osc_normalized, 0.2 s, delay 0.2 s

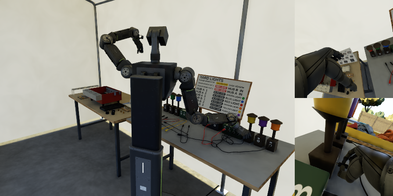R 309 -639 862, 30 -30 -91, -54 -83 9, 2, tips 15 28 90, 17 47 92, 5 38 52, -9 36 47, -18 35 43. L 479 306 1465, 0 0 -100, -100 0 0, 81, tips 13 10 103, 18 -89 104, 3 -90 105, -11 -90 102, -24 -88 86. Base. Camera -1211 -461 1570, 89 37 -28, 38 -92 0

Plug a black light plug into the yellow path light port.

[0.014, -0.005, 0.001, 0.000, 0.000, 0.000, 1.00, 0.000, 0.000, 0.000, 0.002, -0.003, -0.008, 0.000, 0.000, 0.000, 0.000, 0.000, 0.000, 0.000, 0.000, 0.000, 0.000, 0.000, 0.000, 0.000, 0.000, 0.000, -1.00, 0.000, 0.000, 0.000, 0.000, 0.000, 0.000, 0.000, 0.000, 0.000, 0.000, 0.000, 0.000, 0.000, 0.000, 0.000, 0.000, 0.000, 0.000]
